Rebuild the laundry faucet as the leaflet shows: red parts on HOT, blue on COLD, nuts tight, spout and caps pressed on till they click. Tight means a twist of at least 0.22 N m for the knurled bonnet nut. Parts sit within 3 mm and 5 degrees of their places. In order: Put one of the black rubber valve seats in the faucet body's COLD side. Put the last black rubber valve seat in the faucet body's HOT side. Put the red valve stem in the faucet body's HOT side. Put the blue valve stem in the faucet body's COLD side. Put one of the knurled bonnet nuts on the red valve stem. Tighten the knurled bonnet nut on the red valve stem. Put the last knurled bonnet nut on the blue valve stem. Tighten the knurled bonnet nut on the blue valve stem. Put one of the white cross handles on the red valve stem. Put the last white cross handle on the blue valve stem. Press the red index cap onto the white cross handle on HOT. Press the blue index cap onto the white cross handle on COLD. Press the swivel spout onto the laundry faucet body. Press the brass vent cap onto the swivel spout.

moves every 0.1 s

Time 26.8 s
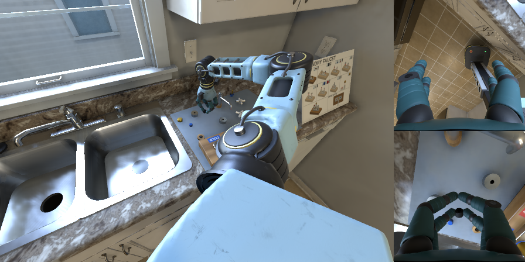C547 R512618404510599511576499435000t519490629i519506627m481514629r481485630e558542346 L397554197501600500545500589112t519566631i519434631m481434631r481566631e439512132 E437547

R495511492534499471500
R494514491539500468500
R492515491541500468500
R491514492539499471500
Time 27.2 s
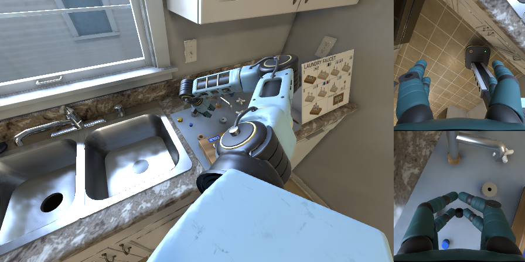C547 R512623403541579546576498435000t519490629i519506627m481514629r481485630e554545349 L397554197501600500545499589112t519566631i519434631m481434631r481566631e439512133 E437547

R492511493532499476500
R494508494524499483500
R497505496515500489500
hold
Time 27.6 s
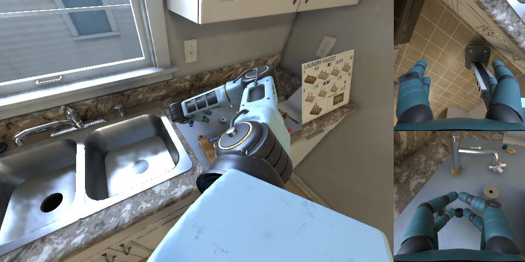C547 R510625403553556564577501436000t519490629i519506627m481514629r481485630e546554353 L397554197501600500545499589112t519566631i519434631m481434631r481566631e439512132 E437547

hold
hold
R500500499501500500500
hold
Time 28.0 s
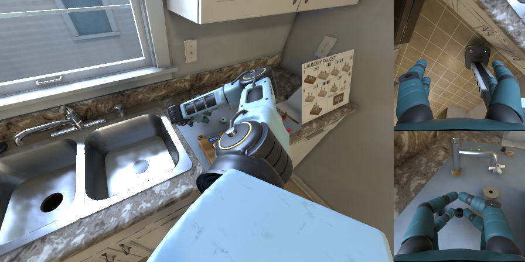C547 R510625403554554565577501436000t519490629i519506627m481514629r481485630e544555353 L397554197501600500545499589112t519566631i519434631m481434631r481566631e439512132 E437547

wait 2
Ri500501500m500492497
R501501499t500499500r500508497
R501504499m500493498
R500506500i500501501r500507498
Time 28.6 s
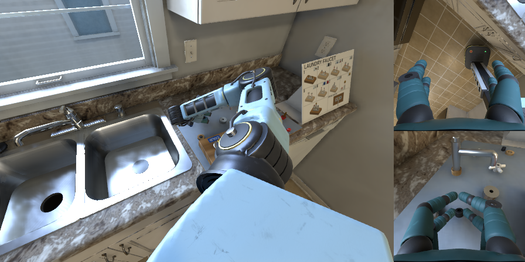C547 R510626403554554565577501436001t519490629i519506627m481514630r481485630e544556353 L397554197501600500545499589112t519566631i519434631m481434631r481566631e439512132 E437547

R500507500t500499500i500501501m500494498
R500507499i500501501
R501507499i500501500
R501505499
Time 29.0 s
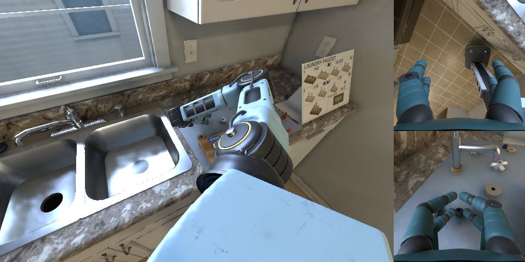C547 R510628403554554565577501436003t519489629i519508628m481514630r481485630e543557353 L397554197501600500545499589112t519566631i519434631m481434631r481566631e439512132 E437547

R501503499r500506497
hold
R501499499
hold
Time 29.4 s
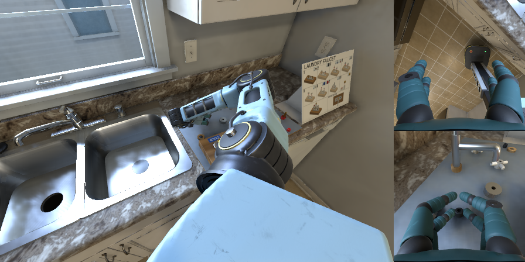C547 R510629403554554565577501436003t519489629i519508628m481514630r481485630e543557353 L397554197501600500545499589112t519566631i519434631m481434631r481566631e439512133 E437547

R501499500
hold
hold
hold
hold
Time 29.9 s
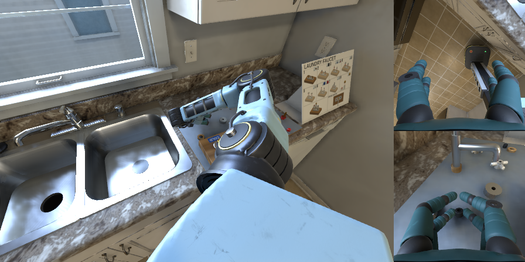C547 R510628403554554565577501436003t519489629i519508628m481514630r481485630e543557353 L397554197501600500545499589112t519566631i519434631m481434631r481566631e439512133 E437547

Ri500501500m500495498r500506498
R500500499t500499500
R499500498i500501501
R499501497t500499501i500501501r500505499
R499501497m500496499
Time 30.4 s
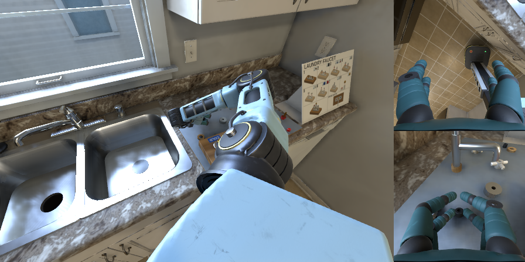C547 R510629403554554565577501436005t519488629i519509628m481514630r481485630e543557353 L397554197501600500545499589112t519566631i519434631m481434631r481566631e439512133 E437547

R499501497
R498501497
R499501497
hold
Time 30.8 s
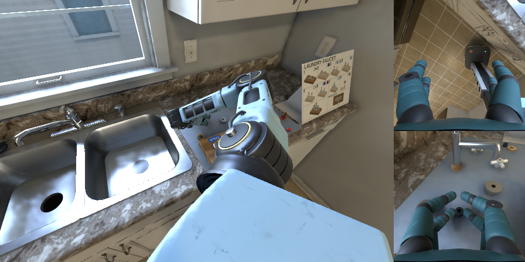C547 R509629402554554565577501436006t519488630i519510629m481514630r481485630e543558353 L397554197501600500545499589112t519566631i519434631m481434631r481566631e439512133 E437547

hold
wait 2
Rt500498500i500503501m500498499r500502499
Rt500493501i500509502m500504500r500497500
Rt500490501i500513502m500509501r500492501
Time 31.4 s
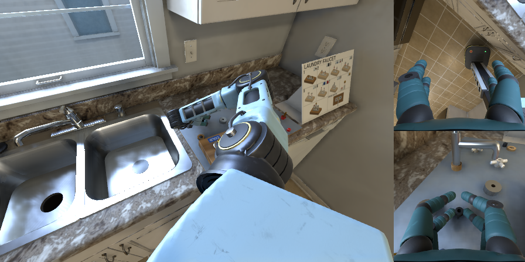C547 R509629402554554565577501436011t519485630i519512629m481515630r481484630e542558353 L397554197501600500545499589112t519566631i519434631m481434631r481566631e439512133 E437547

R501499500t500491501i500512502m500509501r500491501
Rm500509502r500491501
Rm500508501r500493501
Rm500506501
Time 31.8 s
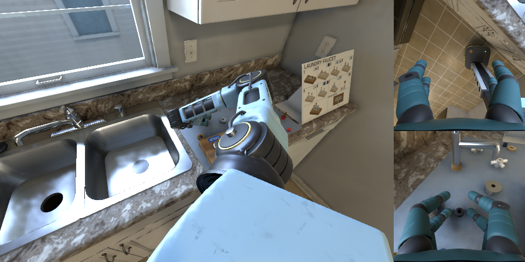C547 R509629402554554565577501436030t519477631i519523631m481523631r481477631e543558353 L397554197501600500545499589112t519566631i519434631m481434631r481566631e439512133 E437547

Rr500499500
R499496497r500501500
R498491495
R497486494497500503500m500499500
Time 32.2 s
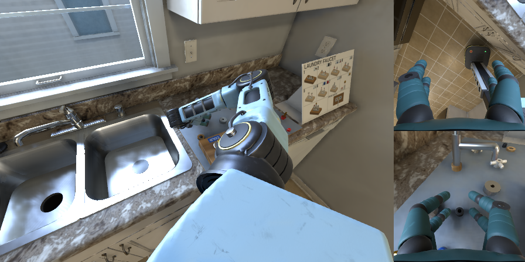C547 R509628401553554565577501436032t519476631i519524631m481527631r481475631e543557353 L397554197501600500545499589112t519566631i519434631m481434631r481566631e439512132 E437547

R498484495492500506500m500497500r500501500
R501484499484500513500
R505485504475500520500
R508488508467500527500
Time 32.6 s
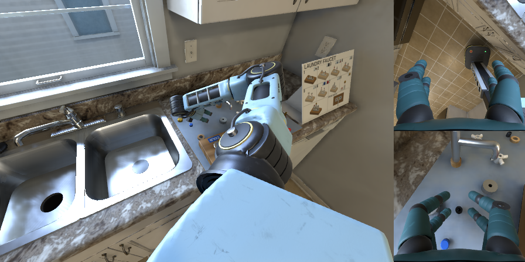C547 R509624401545572553577499436032t519476631i519524631m481524631r481476631e548551352 L397554197501600500545499589112t519566631i519434631m481434631r481566631e439512132 E437547

R509491510461500532500
R509495510460500535500
R507498510462501534500
R505499510470501530500
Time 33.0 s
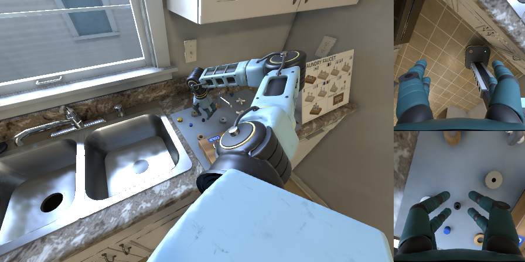C547 R510624402517597515577497436032t519476631i519524631m481524631r481476631e556542348 L397554197501600500545499589112t519566631i519434631m481434631r481566631e439512133 E437547

R503499508478500523500
R501499505486500515500
R501499502
hold
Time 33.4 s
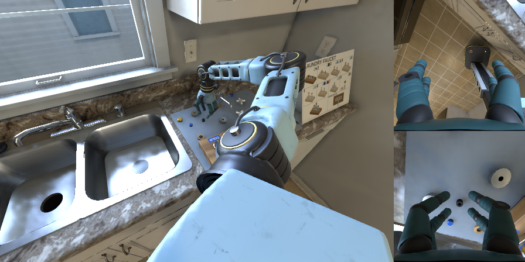C547 R510624403501600500577499436032t519476631i519524631m481524631r481476631e556543348 L397554197501600500545499589112t519566631i519434631m481434631r481566631e439512132 E437547

hold
hold
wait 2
R496500494t500501500i500497499m500497499r500502499
R491501488t500504499i500492498m500492498r500507498
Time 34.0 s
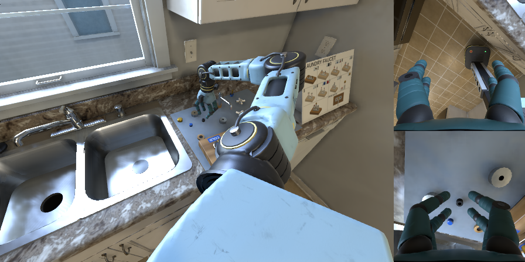C547 R509624402500600499577500436030t519477631i519523631m481523631r481477631e556543348 L397554197501600500545499589112t519566631i519434631m481434631r481566631e439512132 E437547

R486502481t500501500i500497499m500497499r500503499
R484504477t500504499i500494498m500493498r500507498
R486508480t500501500i500499500m500499500r500500501
R491511486t500500501i500503501m500503501r500498501
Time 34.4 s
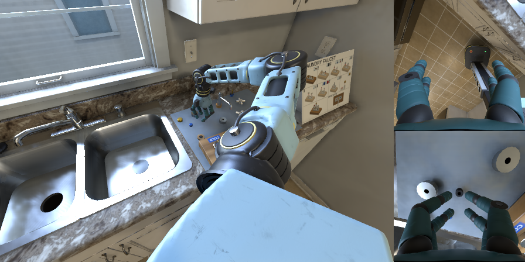C547 R505625397500600500577500436022t519480630i519518629m481517630r481482629e556542347 L397554197501600500545499589112t519566631i519434631m481434631r481566631e439512133 E437547

R495509493
Ri500503501m500503501
hold
hold
hold
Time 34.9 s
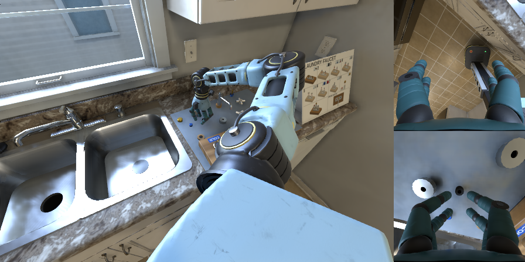C547 R504628396500600499577500436026t519479631i519521631m481521631r481479631e556543348 L397554197501600500545499589112t519566631i519434631m481434631r481566631e439512132 E437547

hold
hold
R501507499
R501513499t500507499i500495500m500494500r500505500
R501513499t500503500i500498500m500498500r500501500
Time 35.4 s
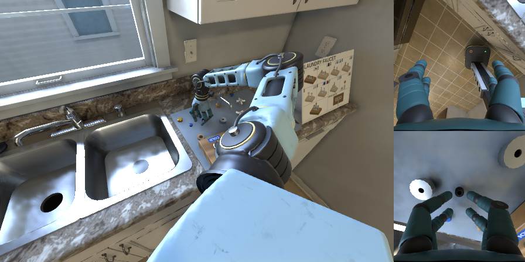C547 R504630395500600499577500436021t519482631i519519631m481519631r481481631e555543348 L397554197501600500545499589112t519566631i519434631m481434631r481566631e439512133 E437547

Rt500505498i500493498m500493498r500506498
Rt500505500i500496500m500495500r500504500
Rr500503501
Rt500498501i500500501m500497501r500502501
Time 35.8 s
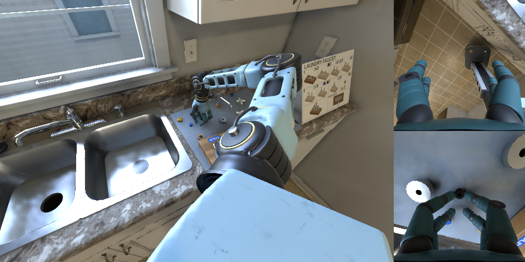C547 R504631395500600499577500436014t519486631i519516631m481514631r481484630e555544348 L397554197501600500545499589112t519566631i519434631m481434631r481566631e439512132 E437547

Ri500502500m500496500r500503500
Ri500502500m500497500r500504500
Rt500502499i500498499r500501499
Rt500507498i500491498m500494498r500505498
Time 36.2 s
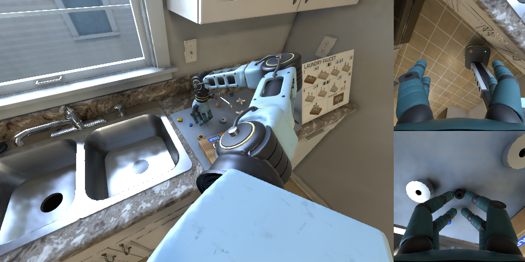C547 R504631395500600499577500436016t519484631i519516631m481511631r481488630e555544348 L397554197501600500545499589112t519566631i519434631m481434631r481566631e439512132 E437547

Rt500505500i500496500m500499500r500502500
Rt500499500i500501500r500499501
Rt500503499i500495498m500496498r500503499
R501498499t500507497i500488495m500490495r500509496
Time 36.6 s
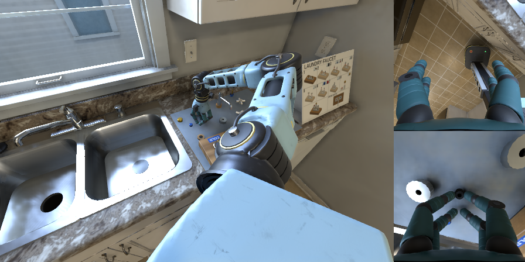C547 R504631396500600499577500436013t519486631i519515630m481507630r481490630e555544348 L397554197501600500545499589112t519566631i519434631m481434631r481566631e439512132 E437547

R502491496500501500500t500508496i500486494m500488494r500512494
R504482490500503500500t500508497i500487495m500491496r500509496
R508475475500512500500t500508497i500487495m500491496r500509496e520484486
R512471459500522500500e528477478
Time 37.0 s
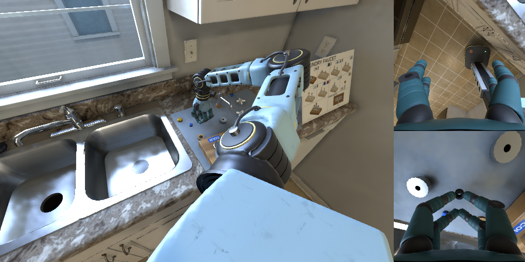C547 R505626392500600500572500431011t519487630i519514630m481504628r481493629e558541346 L397554197501600500545500589112t519566631i519434631m481434631r481566631e439512132 E437547

R516468443500530500500
R520466433500535500500
R523467427499539500500
R524468426499541501500
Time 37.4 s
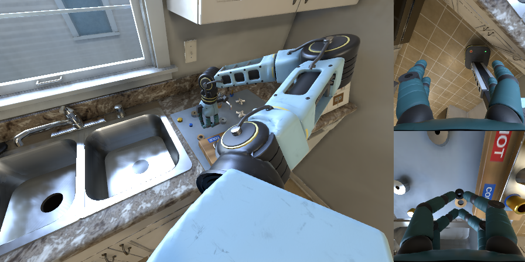C547 R511616372500600501542501409011t519487630i519514630m481504628r481493629e569531336 L397554197501600500545500589112t519566631i519434631m481434631r481566631e439512133 E437547

R522472430498538501500
R519478436498532500500e523476451
R514489450498524500500
R510498465498516500500
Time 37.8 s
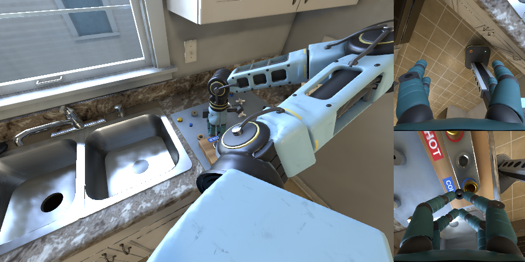C547 R516610354499600501510501400011t519487630i519514630m481504628r481493629e577522320 L397554197501600500545499589112t519566631i519434631m481434631r481566631e439512133 E437547

R505502480498509500500
hold
R501501496499502500500
hold
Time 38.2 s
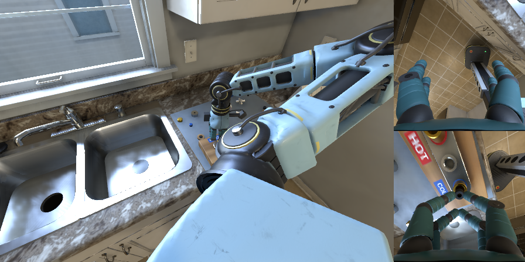C547 R517610351499600500504500400011t519487630i519514630m481504628r481493629e578520317 L397554197501600500545499589112t519566631i519434631m481434631r481566631e439512133 E437547

hold
hold
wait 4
R501501500
hold
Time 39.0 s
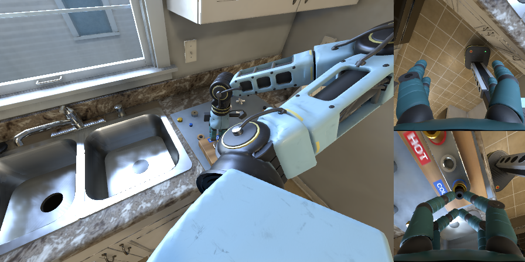C547 R517610351499600500504500400011t519487630i519514630m481504628r481493629e578520317 L397554197501600500545499589112t519566631i519434631m481434631r481566631e439512133 E437547

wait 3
R501500500
R502501500
R502502499
R502504499
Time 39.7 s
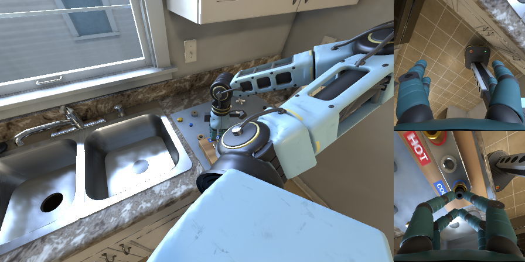C547 R517611351499600500504500400011t519487630i519514630m481504628r481493629e578520317 L397554197501600500545499589112t519566631i519434631m481434631r481566631e439512133 E437547

R502505499
R501506499
R501505500
hold
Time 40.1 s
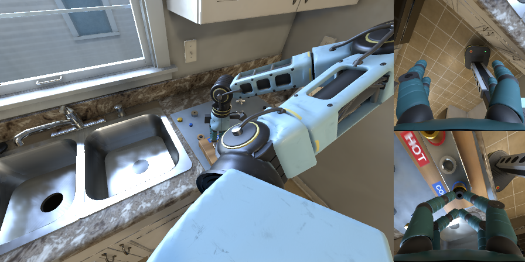C547 R518613351499600500504500400011t519487630i519514630m481504628r481493629e577521318 L397554197501600500545499589112t519566631i519434631m481434631r481566631e439512133 E437547

hold
hold
Rt500504499i500493498m500496498r500504498
Rt500501500i500501500m500499500r500499500
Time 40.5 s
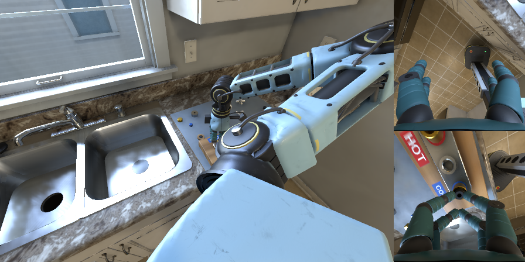C547 R518613351499600500504500400012t519486630i519514630m481504628r481492629e577521318 L397554197501600500545499589112t519566631i519434631m481434631r481566631e439512133 E437547

Rt500498500i500502500m500502500r500498500
Rt500496500i500504500m500504500r500496500
R500500499t500493500i500506500m500512501r500492501
R500500499i500508501m500513502r500491502
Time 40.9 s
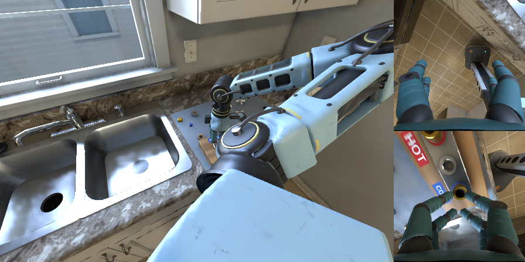C547 R518613351499600500504500400023t519481631i519519630m481512629r481486629e577521318 L397554197501600500545499589112t519566631i519434631m481434631r481566631e439512133 E437547

Ri500505501m500511502r500492502
Ri500501500m500507501r500494501
Ri500499500m500504501
hold
hold
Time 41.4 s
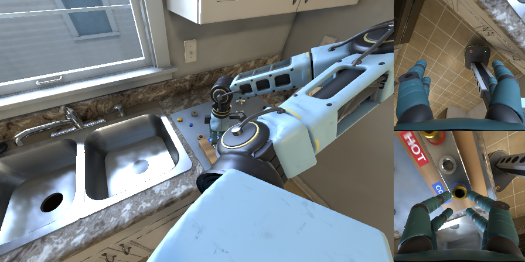C547 R518613351499600500504500400027t519479631i519522631m481520631r481479631e577521318 L397554197501600500545499589112t519566631i519434631m481434631r481566631e439512133 E437547

R501491503500501500500m500501500
R501483508500503500500
R500483524500513500500
R498489541500524500500
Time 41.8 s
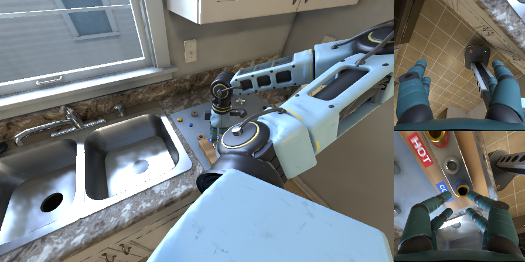C547 R518610353499600500500500400027t519479631i519522631m481521631r481479631e577520318 L397554197501600500545499589112t519566631i519434631m481434631r481566631e439512133 E437547

R497497558500538500500
R496501568500548500500e482515538
R496503570501551500500
R497505564501548500500
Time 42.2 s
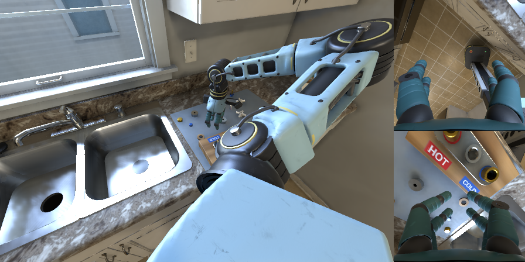C547 R516609373499600499456499410027t519479631i519522631m481521631r481479631e572524328 L397554197501600500545499589112t519566631i519434631m481434631r481566631e439512133 E437547

R498509548501535500500
R499512531501522500500
R500510516
hold
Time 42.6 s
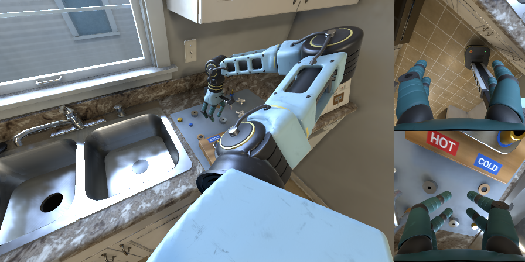C547 R516612386499600499431499428027t519479631i519522631m481521631r481479631e567528336 L397554197501600500545499589112t519566631i519434631m481434631r481566631e439512132 E437547

hold
hold
hold
hold
hold
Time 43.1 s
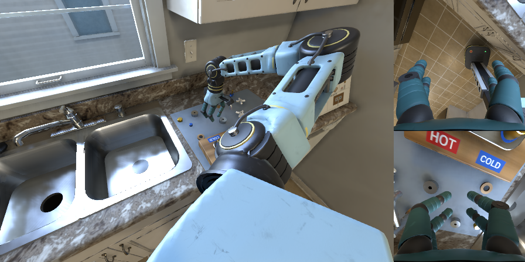C547 R516613387499600500430500428027t519479631i519522631m481521631r481479631e567528336 L397554197501600500545499589112t519566631i519434631m481434631r481566631e439512133 E437547

B498497499
B493489494
B486478488
B479466483
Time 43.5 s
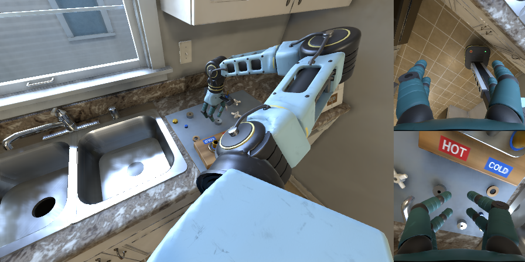C547 R517612387500600501430501428027t519479631i519522631m481521631r481479631e567528337 L398554197502600501545499589112t519566631i519434631m481434631r481566631e440512132 E437547

B474457479
B469451475
B467448473
B467447473
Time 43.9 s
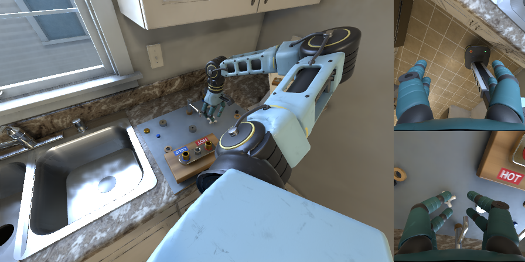C547 R516613387499600500430500428027t519479631i519522631m481521631r481479631e567528335 L397553197501600500545500589112t519566631i519434631m481434631r481566631e439512132 E437547

B469450474
B472456477
B477464482
B484474487
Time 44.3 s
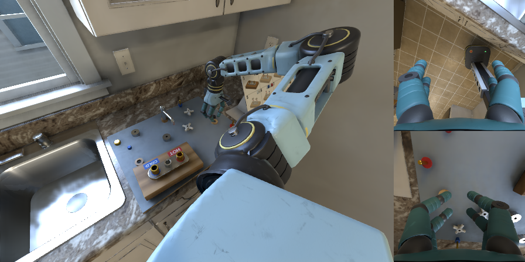C547 R515613386499600500430499428027t519479631i519522631m481521631r481479631e564528334 L397553196501600500545500589112t519566631i519434631m481434631r481566631e437512130 E437547

B491485492
hold
hold
hold
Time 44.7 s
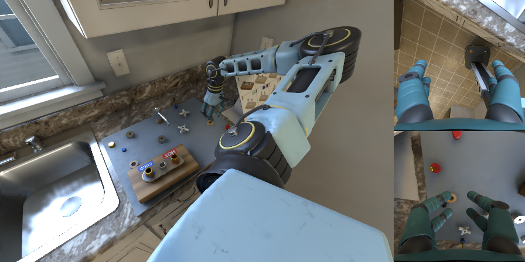C547 R516612387499600500430500428027t519479631i519522631m481521631r481479631e567528336 L397554197501600500545499589112t519566631i519434631m481434631r481566631e439513132 E437547

hold
hold
hold
hold
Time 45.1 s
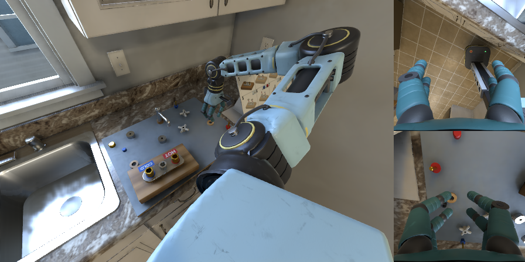C547 R516613387499600500430500428027t519479631i519522631m481521631r481479631e567528336 L397554197501600500545500589112t519566631i519434631m481434631r481566631e439512132 E437547

hold
R499499498
hold
hold
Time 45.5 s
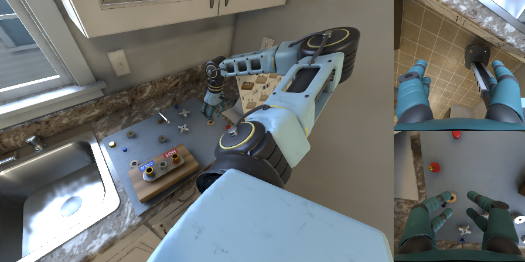C547 R516613387499600500430500428027t519479631i519522631m481521631r481479631e567528336 L397554197501600500545499589112t519566631i519434631m481434631r481566631e439512133 E437547

hold
R501504508500506500500
R500509518500513500500
R498516532500522500500
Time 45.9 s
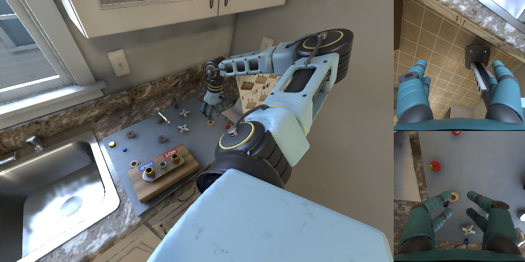C547 R516614390499600500425500434027t519479631i519522631m481521631r481479631e566529338 L397554197501600500545499589112t519566631i519434631m481434631r481566631e439512133 E437547

R497521543500530500500
R498524549500535500500
R499525549501536500500
R500525539501528500500
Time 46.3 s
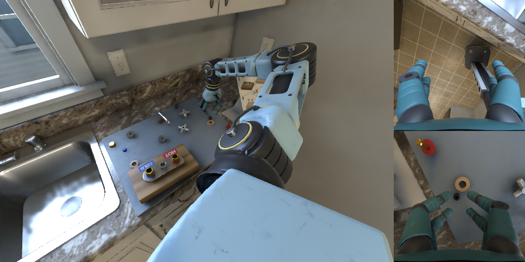C547 R515622405499600499407499464027t519479631i519522631m481521631r481479631e558538345 L397554197501600500545499589112t519566631i519434631m481434631r481566631e439512132 E437547

R500523526502518500500
R500516513
hold
R500502501501501499500
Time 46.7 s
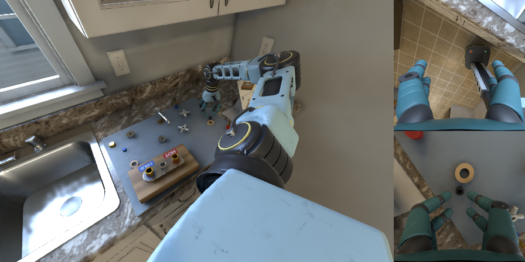C547 R515627410499600500403499475027t519479631i519522631m481521631r481479631e554543349 L397554197501600500545499589112t519566631i519434631m481434631r481566631e439512132 E437547

hold
hold
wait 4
R501498498
hold
